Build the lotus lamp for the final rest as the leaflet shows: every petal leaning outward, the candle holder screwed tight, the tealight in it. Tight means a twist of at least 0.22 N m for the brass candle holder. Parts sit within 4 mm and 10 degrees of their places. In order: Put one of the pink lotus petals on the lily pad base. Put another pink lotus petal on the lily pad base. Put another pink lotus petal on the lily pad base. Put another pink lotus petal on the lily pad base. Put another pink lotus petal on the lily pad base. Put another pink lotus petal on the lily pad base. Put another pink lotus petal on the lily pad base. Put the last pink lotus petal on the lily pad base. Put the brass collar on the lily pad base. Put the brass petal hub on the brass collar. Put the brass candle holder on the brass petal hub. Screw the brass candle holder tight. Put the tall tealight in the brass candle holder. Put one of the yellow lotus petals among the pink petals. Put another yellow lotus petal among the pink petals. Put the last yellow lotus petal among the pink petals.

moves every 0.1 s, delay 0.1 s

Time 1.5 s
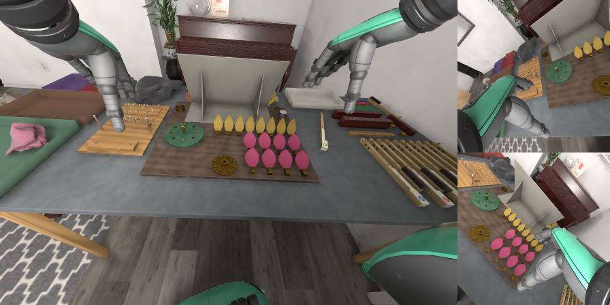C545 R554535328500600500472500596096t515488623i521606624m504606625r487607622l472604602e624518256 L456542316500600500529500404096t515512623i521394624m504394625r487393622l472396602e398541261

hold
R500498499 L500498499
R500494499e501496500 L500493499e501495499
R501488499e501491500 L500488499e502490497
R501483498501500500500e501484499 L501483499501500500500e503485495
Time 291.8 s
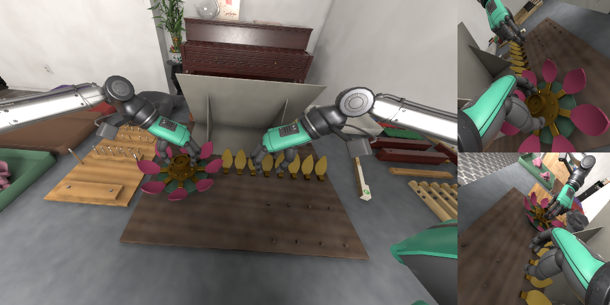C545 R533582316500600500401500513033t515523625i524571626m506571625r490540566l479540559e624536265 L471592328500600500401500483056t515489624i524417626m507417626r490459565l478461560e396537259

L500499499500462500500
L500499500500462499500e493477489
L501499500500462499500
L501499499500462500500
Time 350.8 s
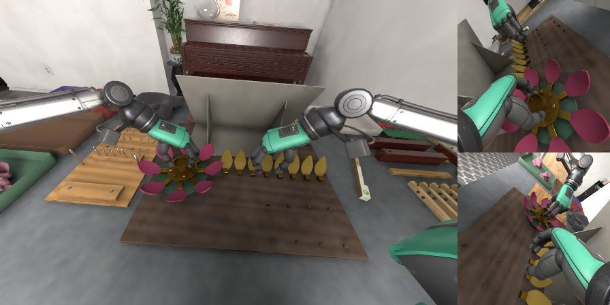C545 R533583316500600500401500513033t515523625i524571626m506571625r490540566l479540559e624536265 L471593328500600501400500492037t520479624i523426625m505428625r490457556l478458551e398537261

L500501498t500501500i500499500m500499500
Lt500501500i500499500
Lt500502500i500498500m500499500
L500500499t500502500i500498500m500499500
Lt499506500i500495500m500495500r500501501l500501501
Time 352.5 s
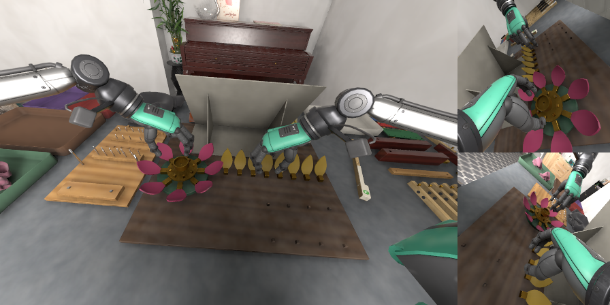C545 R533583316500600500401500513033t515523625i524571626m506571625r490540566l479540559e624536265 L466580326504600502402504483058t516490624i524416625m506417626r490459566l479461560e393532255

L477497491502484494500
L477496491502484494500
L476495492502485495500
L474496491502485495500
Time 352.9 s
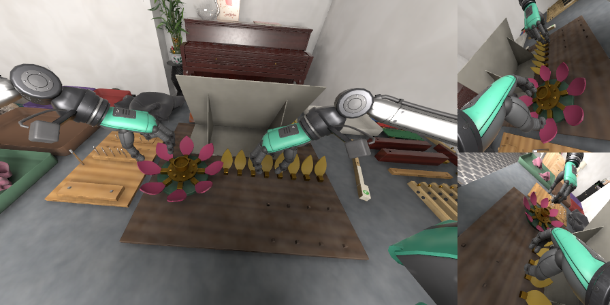C545 R533583316500600500401500513033t515523625i524571626m506571625r490540566l479540559e624536265 L456579323512599507409514461058t516490624i524416625m506417626r490459566l479461560e384533241

L473498490502485494500
L471500489503485495500
L470502489504484496500e491503461
L469504488504484496500e493503460
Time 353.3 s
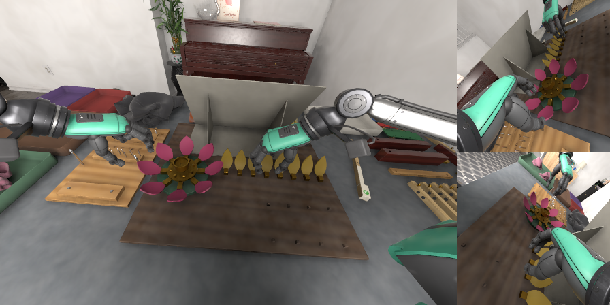C545 R533583316500600500401500513033t515523625i524571626m506571625r490540566l479540559e624536265 L443578319518597516424524440058t516490624i524416625m506417626r490459566l479461560e377535221

L469505487504485496500e496506460
L469505486504485496500
L470505486505485496500
L471509487504485496500
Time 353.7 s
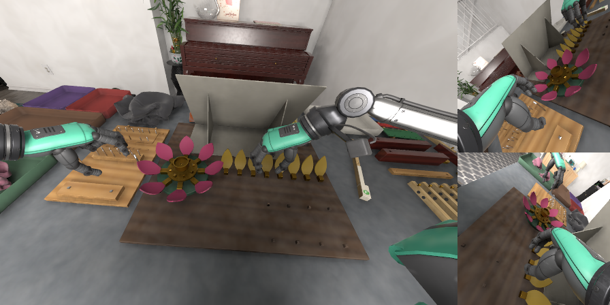C545 R533583316500600500401500513033t515523625i524571626m506571625r490540566l479540559e624536265 L429580314519595526442533425058t516490624i524416625m506417626r490459566l479461560e376538203

L472512489504485497500
L475516489505485498500
L480517491504488498500
L487512494503492498500
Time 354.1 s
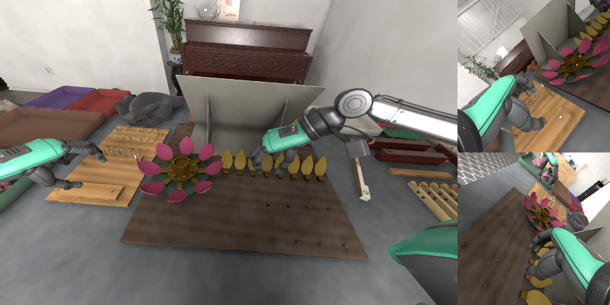C545 R533583316500600500401500513033t515523625i524571626m506571625r490540566l479540559e624536265 L417586309516591537461540417058t515490624i524416625m506417626r490459566l479461560e378540191

L493507498
L497503499500499500500
L499501500
hold
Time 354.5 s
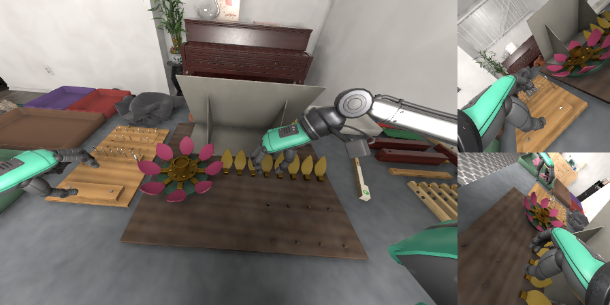C545 R533583316500600500401500513033t515523625i524571626m506571625r490540566l479540559e624536265 L415588308516591540466543416058t515490624i524416625m506417626r490459566l479461560e378540189

hold
R509499502500502500500t500495500i500505500m500505501
R520498505500505500500t500490500i500510500m500511501
R532498507500507500500e507489474
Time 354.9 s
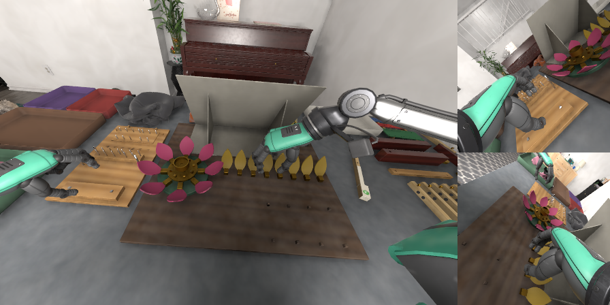C545 R537583317500600500401500516042t515518625i524576626m506576626r490540566l479540559e625534261 L415588308516591539466542416058t515490624i524416625m506417626r490459566l479461560e378540189

R541498508500509500500e507488468
R545497509500510500500
R545498509500511500500
R544499510500510500500
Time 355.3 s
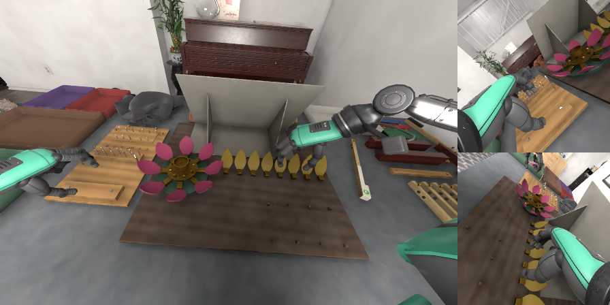C545 R554581320500600501404500528053t515513625i524581626m506581626r490540566l479540559e627529251 L415588308516591539466542416058t515490624i524416625m506417626r490459566l479461560e378540189

R543499512500510500500
R540499516499511500500
R537498521499512499500
R535498526500513499500
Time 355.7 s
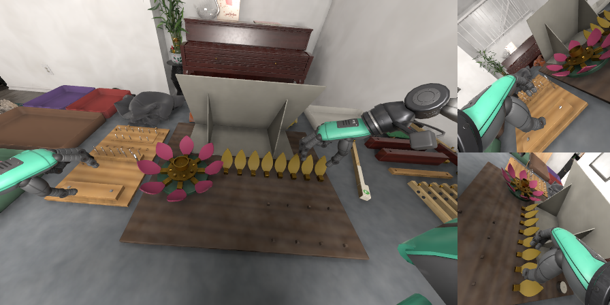C545 R574581328500600500411500546053t515513625i524581626m506581626r490540566l479540559e627526242 L415588308516591539466542416058t515490624i524416625m506417626r490459566l479461560e378540189

R534499529500513500500
R534499531500513500500
R534500531501513499500
R530502531501512499500
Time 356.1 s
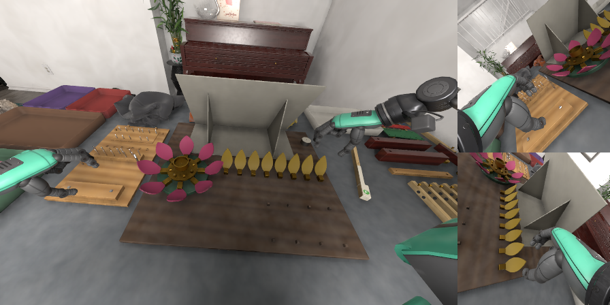C545 R587581339499600500420500560053t515513625i524581626m506581626r490540566l479540559e627527245 L415588308516591539466542416058t515490624i524416625m506417626r490459566l479461560e378540189

R523503533500510499500
R513509537500506499500
R504515540
R498517542
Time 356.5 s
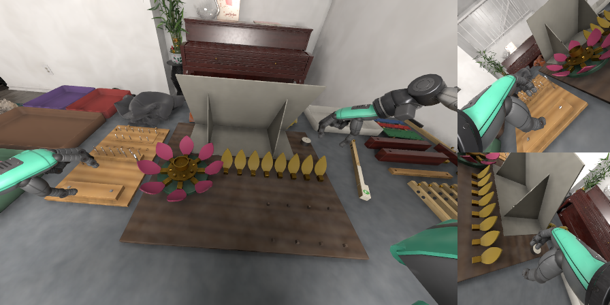C545 R596585356500600500428500570053t515513625i524581626m506581626r490540566l479540559e626533259 L415588308516591539466542416058t515490624i524416625m506417626r490459566l479461560e378540189

R494518541501500500500
R490520535
R487522528
R488518518
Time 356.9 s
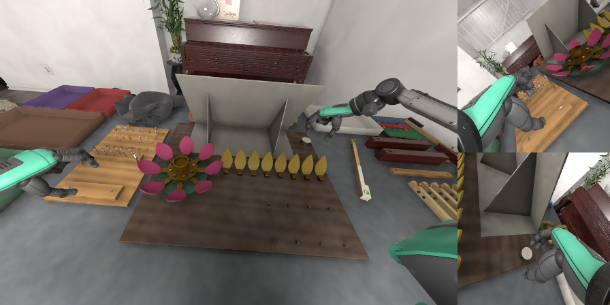C545 R593592370499600500428500570053t515513625i524581626m506581626r490540566l479540559e621541271 L415588308516591539466542416058t515490624i524416625m506417626r490459566l479461560e378540189

R492512509
R496506503
hold
hold
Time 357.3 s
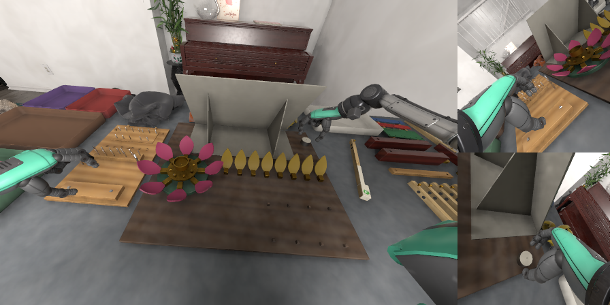C545 R591597374500600500428500570053t515513625i524581626m506581626r490540566l479540559e618544276 L415588308516591539466542416058t515490624i524416625m506417626r490459566l479461560e378540189

hold
R499502501
R499505501
R500508501
R500510501
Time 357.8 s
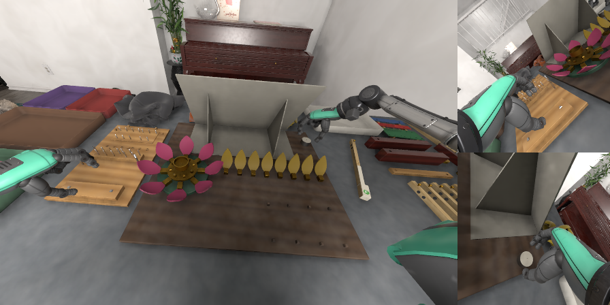C545 R590598374500600500428500570053t515513625i524581626m506581626r490540566l479540559e618545277 L415588308516591539466542416058t515490624i524416625m506417626r490459566l479461560e378540189

R500511501
R500511500
R500508499
R499505499
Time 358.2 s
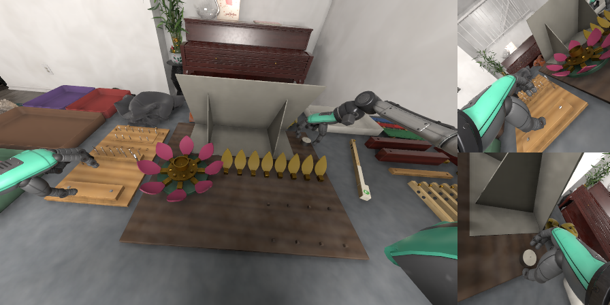C545 R590603374500600500428500570053t515513625i524581626m506581626r490540566l479540559e618546277 L415588308516591539466542416058t515490624i524416625m506417626r490459566l479461560e378540189

R500502500
hold
hold
hold
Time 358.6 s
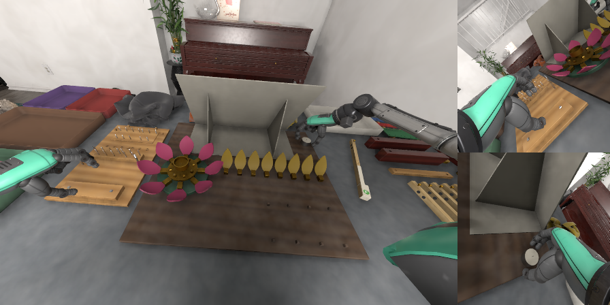C545 R590604375500600500428500570053t515513625i524581626m506581626r490540566l479540559e618546277 L415588308516591539466542416058t515490624i524416625m506417626r490459566l479461560e378540189

Rt500507500i500494500m500494500
Rt500513500i500489500m500488500
Rt500504500i500491500m500491500
Rt501511498i499495499m500495498r500500499
Rt502523493i498490497m500491496r500500497l500500498
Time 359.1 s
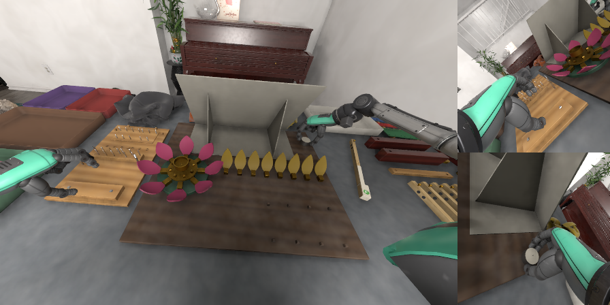C545 R590604375500600500428500570034t515522625i524571626m506571625r490540566l479540559e618546277 L415588308516591539466542416058t515490624i524416625m506417626r490459566l479461560e378540189

Rt503533489i498485496m500486495
Rt503533488i498482495m500484495r500500497l501500497
Ri498481495r500500497
Rt503530489i498483495m500486494r500500497l501501498
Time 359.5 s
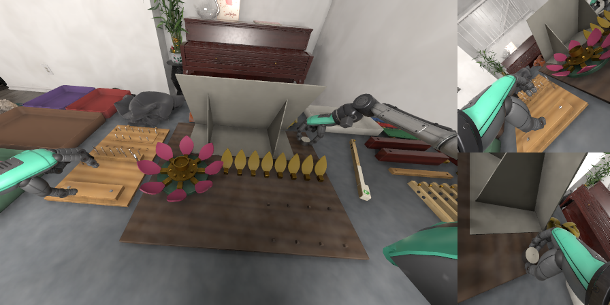C545 R590604375500600500428500570029t515526624i524571625m506570625r490540562l479540556e618546277 L415588308516591539466542416058t515490624i524416625m506417626r490459566l479461560e378540189

Rt502523493i498487497m500490496r500500497l500500498
Rt501515496i499492499m500493498r500500497l500500498
R500498499t501513497m499495499l500500498
R500495499t501512497i499492498r500501498l500501498
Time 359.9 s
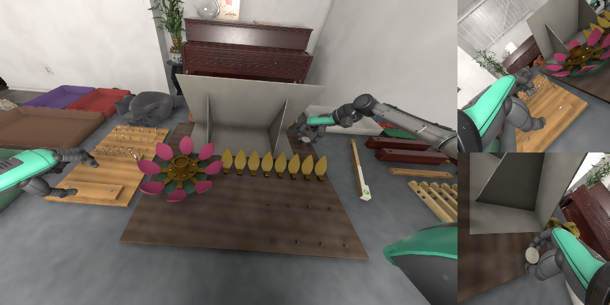C545 R590604374500600500428500570030t515525624i524572625m506570625r490540559l479540554e618546277 L415588308516591539466542416058t515490624i524416625m506417626r490459566l479461560e378540189

R501492499t501511497i499493498r500501498l500501498
R501490499t501510498m500495499
R501489499t501512497m500495498r500501499l500501499
R501488499t501515497i499492499m500494498
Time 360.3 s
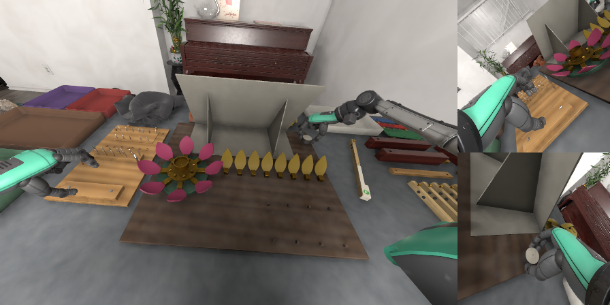C545 R591601374500600500428500570031t515524624i524571625m506570625r490541557l479541552e618545277 L415588308516591539466542416058t515490624i524416625m506417626r490459566l479461560e378540189

R501490500t501516496r499502499
R501493500t502517496i499490498m500493498
hold
hold
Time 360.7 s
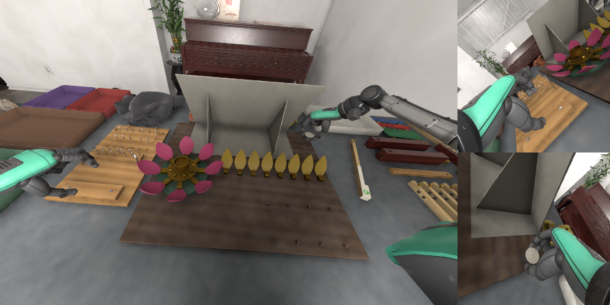C545 R591597374500600501428500570031t515525624i524571625m506570625r490543556l478542551e618545276 L415588308516591539466542416058t515490624i524416625m506417626r490459566l479461560e378540189

Rt501515496i499491498
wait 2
R501494496
R503488493
R504480489
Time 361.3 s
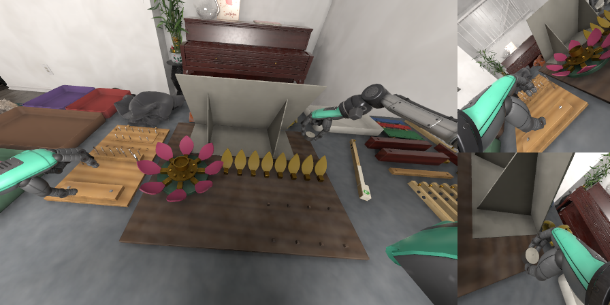C545 R591595373500600500428500570031t515524624i524571625m506570625r490543556l478542551e619544275 L415588308516591539466542416058t515490624i524416625m506417626r490459566l479461560e378540189

R504477486
R503479482
R502484478
R501490474
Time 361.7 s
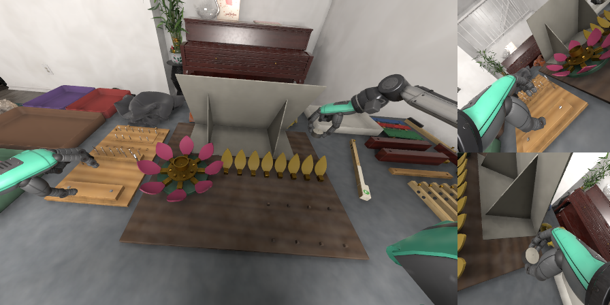C545 R593587366500600501428499570031t515524624i524571625m506570625r490543556l478542551e622540270 L415588308516591539466542416058t515490624i524416625m506417626r490459566l479461560e378540189

R500493471t502517496
R499494471i498490498e508487473
R498494471t502520495i498489497m500492497
R497495471m500491497
